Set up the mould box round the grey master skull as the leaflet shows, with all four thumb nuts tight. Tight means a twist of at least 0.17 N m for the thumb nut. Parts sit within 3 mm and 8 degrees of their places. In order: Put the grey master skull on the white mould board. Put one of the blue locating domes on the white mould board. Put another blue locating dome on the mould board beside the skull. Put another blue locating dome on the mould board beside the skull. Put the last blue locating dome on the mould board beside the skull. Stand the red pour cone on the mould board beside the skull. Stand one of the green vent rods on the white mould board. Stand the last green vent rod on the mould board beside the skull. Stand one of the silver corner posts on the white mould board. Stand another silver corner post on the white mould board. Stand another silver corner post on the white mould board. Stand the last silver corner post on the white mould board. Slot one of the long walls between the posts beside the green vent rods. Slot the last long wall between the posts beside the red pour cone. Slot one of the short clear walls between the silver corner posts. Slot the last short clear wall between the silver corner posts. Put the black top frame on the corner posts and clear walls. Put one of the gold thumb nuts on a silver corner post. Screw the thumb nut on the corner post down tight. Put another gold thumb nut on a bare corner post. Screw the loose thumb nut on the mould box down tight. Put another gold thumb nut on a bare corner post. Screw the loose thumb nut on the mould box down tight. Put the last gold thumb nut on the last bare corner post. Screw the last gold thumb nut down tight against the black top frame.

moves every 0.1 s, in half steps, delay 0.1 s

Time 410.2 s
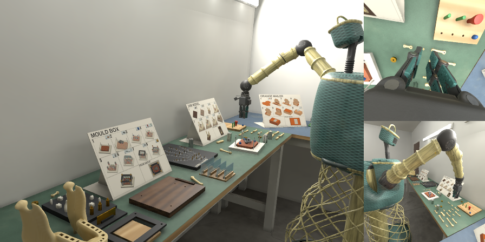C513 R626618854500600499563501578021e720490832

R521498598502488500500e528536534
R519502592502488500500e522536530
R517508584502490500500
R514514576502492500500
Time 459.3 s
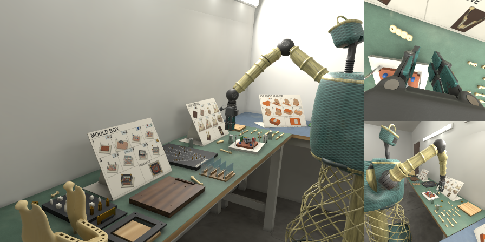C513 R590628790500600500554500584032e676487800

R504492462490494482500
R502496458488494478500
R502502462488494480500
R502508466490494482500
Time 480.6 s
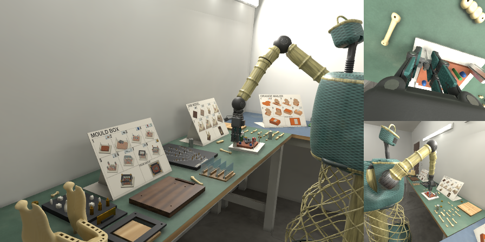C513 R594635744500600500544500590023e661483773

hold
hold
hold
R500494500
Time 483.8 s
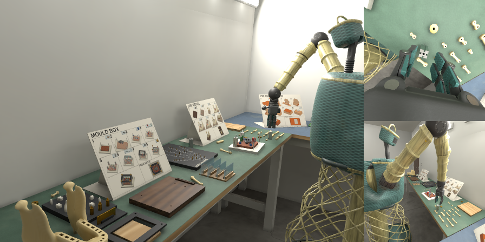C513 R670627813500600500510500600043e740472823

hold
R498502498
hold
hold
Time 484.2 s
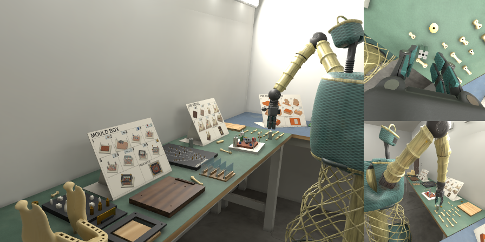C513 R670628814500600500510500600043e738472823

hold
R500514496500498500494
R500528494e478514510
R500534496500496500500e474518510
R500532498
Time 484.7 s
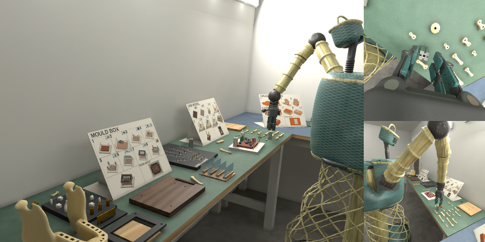C513 R670632813500600500508500600037e734475824

R500528498500498500500
R500522498
R500518498
R500514500
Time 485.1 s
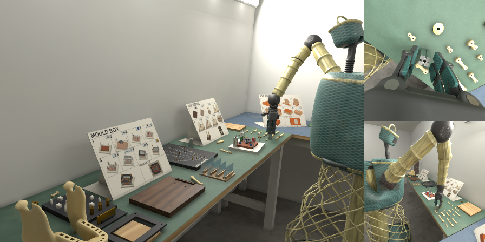C513 R670638813500600500507500600037e728477825

hold
hold
hold
R500500498
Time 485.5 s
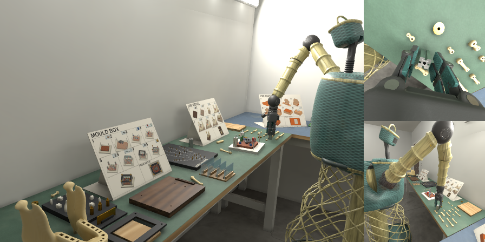C513 R670639813500600500507500600037e727477825

R500500498500500500462
hold
hold
hold
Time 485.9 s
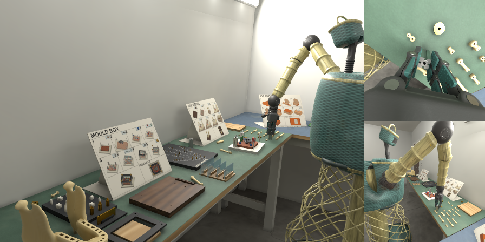C513 R670640813500600500507500600023e727477825

R500498500
R500484500
R500468500
R500450498e552482498
R500434498
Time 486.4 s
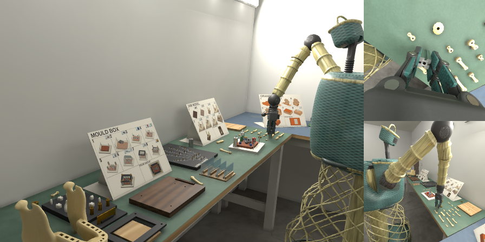C513 R670636813500600500507500600023e731476824

R498420498
R494412492e572472484
R484420474500494500500e550476484
R474438456500486500500e514480482
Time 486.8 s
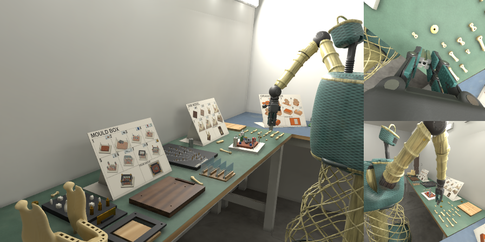C513 R669617811499600500506500600023e748468820

R460458432500476498500e478484480
R447474414498468498500e454492484
R445484410498464500500e440496484
R447492412498462500500e436500486
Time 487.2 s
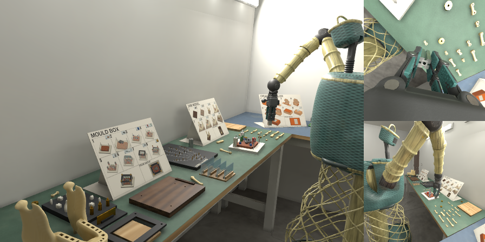C513 R661609798500600501490499599023e742466817

R449498414498462502500e434504488
R449500418498462502500e434508488
R449500418498462500500e432510488
R449500418498462500500e434512486
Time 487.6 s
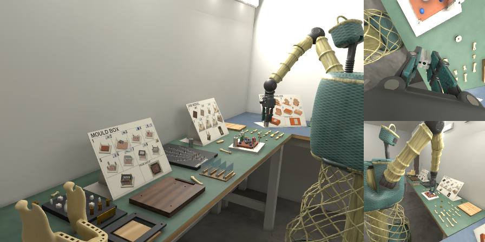C513 R650608780500600501462500592023e727465813

R452500420498462502500e434512482
R452502420498462502500e434512482
R451500418498462502500e434514480
R451500418498462500500e432516476
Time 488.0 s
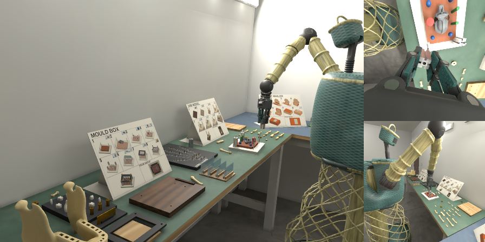C513 R640608763500600500437500578023e712467808

R454500422500466500500e436518476
R456500428500470502500e440518476
R462502436498474502500e448516476
R466504444498478502500e452514478
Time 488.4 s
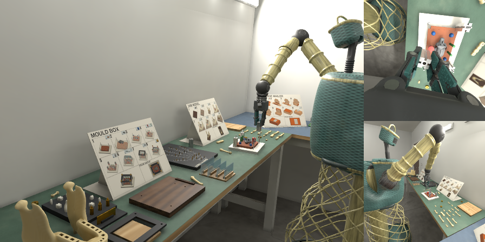C513 R628608744500600501418500557023e695471801

R472508450498482500500e456516478
R474508456498486500500e462514478
R480512464500490500500e466514482
R484514474500492502500e472512486
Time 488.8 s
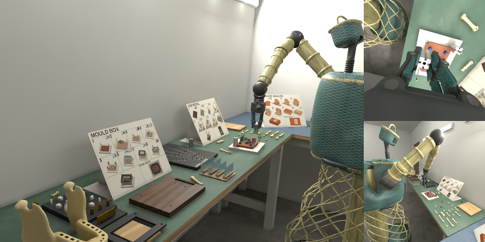C513 R623610735501600500412500547023e688474797

R490516486
R498516496
R502510500
hold
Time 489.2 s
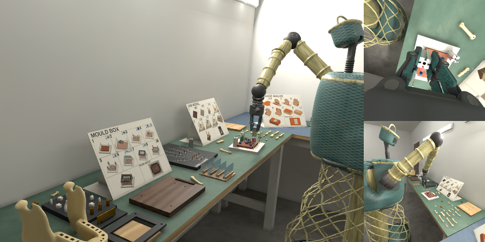C513 R620614731500600500410500544023e683476795

hold
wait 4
R500500498
R502504496
R502506496
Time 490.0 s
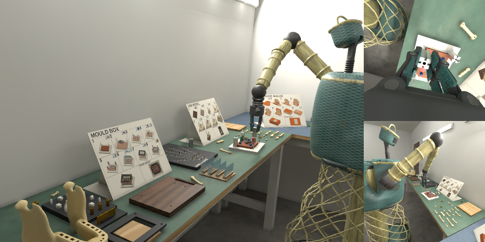C513 R620614731500600500410500544023e683476795

R500506498
R500506498
R500508500
R500508500
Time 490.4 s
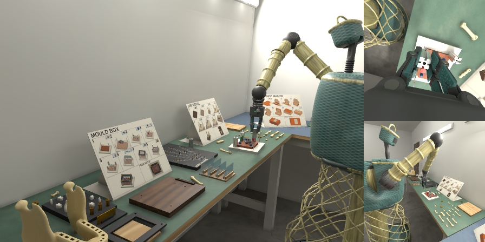C513 R621615731500600500410500544023e682476794

R500508498
R500506498
hold
hold
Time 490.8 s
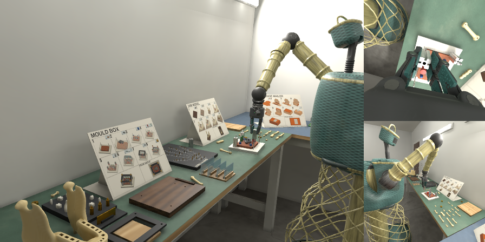C513 R621617731500600500410500544023e680477793

hold
R500510500
R500522500
R500534498
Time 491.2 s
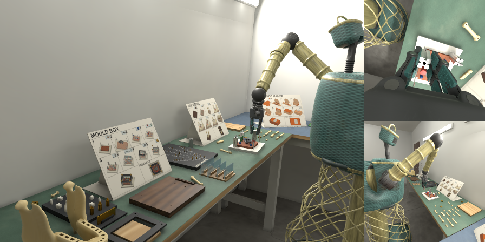C513 R621619731500600500410500544023e679477793

R500540498
R500540498e474522496
R500538498e476522498
R500534498
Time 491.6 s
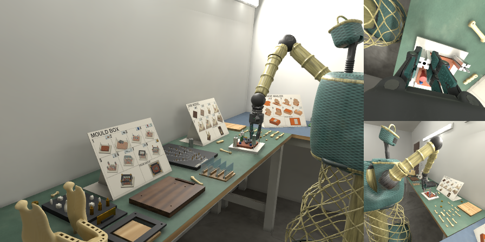C513 R621627731500600500410500544023e675480791

R500530498
R500524498
R500520498
R500516498
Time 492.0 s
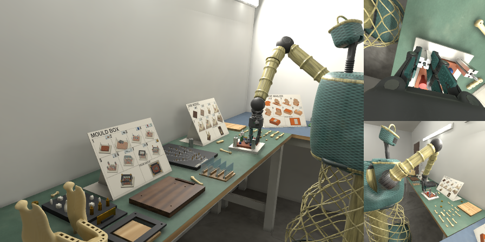C513 R621633731500600500410500544023e670483789

R500512498
hold
hold
R500500500
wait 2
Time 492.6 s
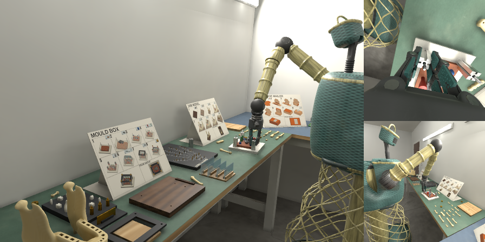C513 R621635731500600500410500544023e669484789

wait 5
R500500500500500500520
hold
hold
hold
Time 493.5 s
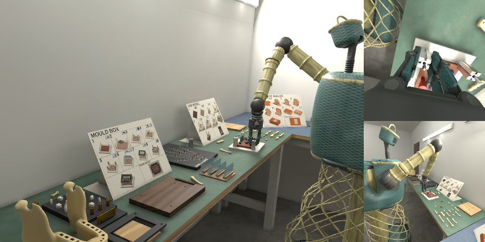C513 R621635731500600500410500544035e669484789

R500496498
R500484498
R500470498
R500456500
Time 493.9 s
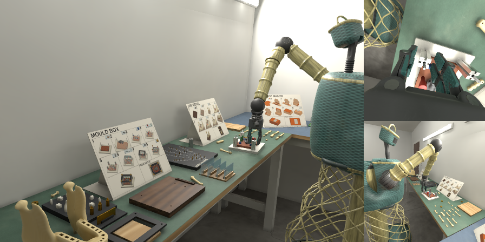C513 R621634731500600500410500544043e670484789

R500448500
R500450500e532482518
R500456500e526488518
R500468500
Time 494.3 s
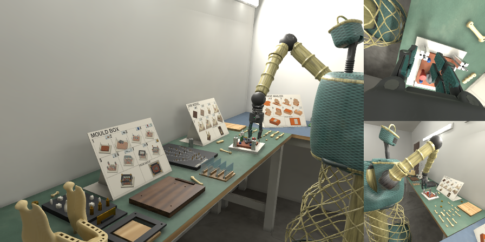C513 R621623731499600500410499544043e677479791

R500476500
R500488498
hold
hold
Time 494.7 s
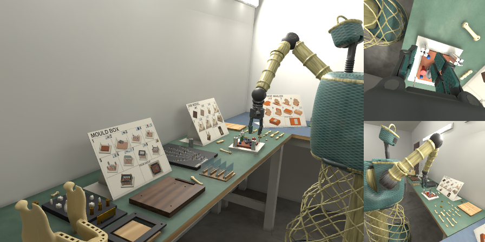C513 R621618731500600500410500544043e680477793

hold
B500500506
B500500520
R498500498 B500500537
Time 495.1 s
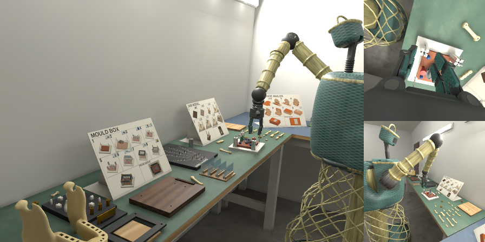C513 R620618729500600500410500543043e677477792

B500500551
R498500496 B500500559
B500500560
B500500553
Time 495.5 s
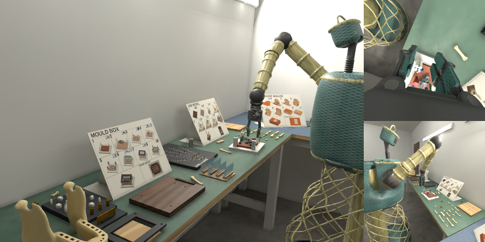C513 R613618713500600500405500530043e663477783

B500500539
B500500521
hold
R502498504
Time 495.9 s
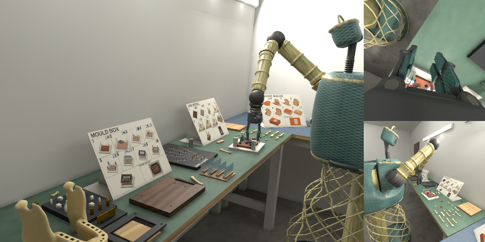C513 R610618697500600500402500519043e650477773

hold
hold
R496500500
R482500508500504500500
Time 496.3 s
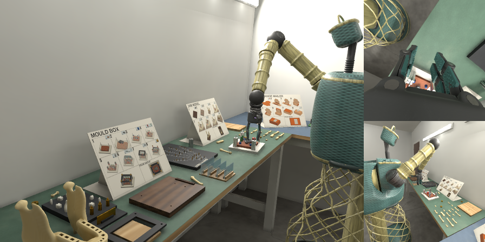C513 R610618698500600500402500519043e650477774

R466500518500510500500
R446500526500516500500
R428500532500522500500e490520518
R416500539500528500500e486526518
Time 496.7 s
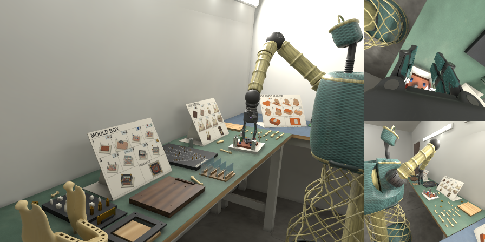C513 R601618703500600500404500528043e649480777

R408500543500532500500e484524512
R408500543500536500500e484522506
R410500541500536502500e482524500
R412500541502536502500e482524498
